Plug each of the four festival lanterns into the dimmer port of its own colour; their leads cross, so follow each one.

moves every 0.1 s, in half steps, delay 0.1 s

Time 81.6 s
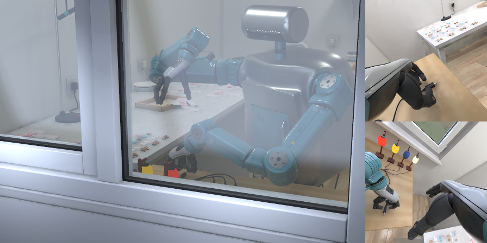C515 R491615762500600500416500446096t515488623i521606624m504606625e477601830 L498676744512594532593500463013t518473607i517434608m506456574e570648675

L499528498
L499528498
L498518501
hold
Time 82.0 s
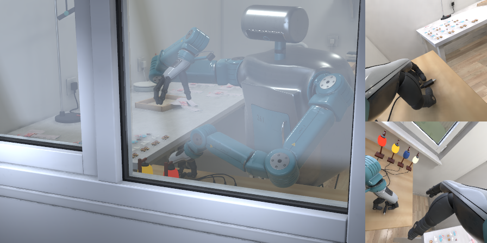C515 R491615762500600500416500446096t515488623i521606624m504606625e477601830 L498680743512594532593500463013t518473607i517434608m506456574e572649676

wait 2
L501504502t500499500
L501506502t500497500i500503500
Lt500495500i500505500
hold
L501504502i501505500
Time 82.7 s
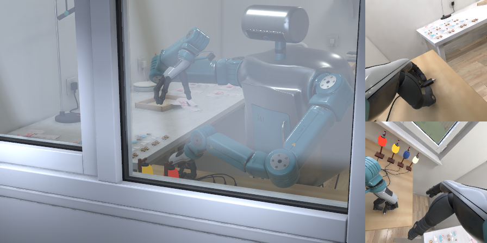C515 R491615762500600500416500446096t515488623i521606624m504606625e477601830 L498681744512594531593500463009t518470606i518437608m506456574e572650676

Li501505500
Li501505500
Lt499498500i500505500
Lt499497500i500505500
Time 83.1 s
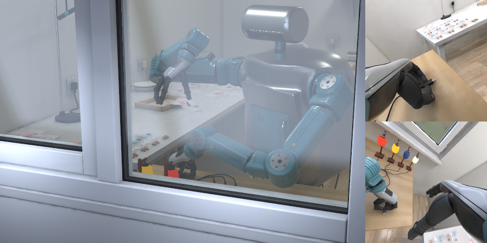C515 R491615762500600500416500446096t515488623i521606624m504606625e477601830 L498681744512594531593500463004t518468606i519442608m506456574e572650676

Lt500499500i500501500
Lt500499499i500502498m500500499
Lt500498499i500503498m500500497
L500500500t500498499
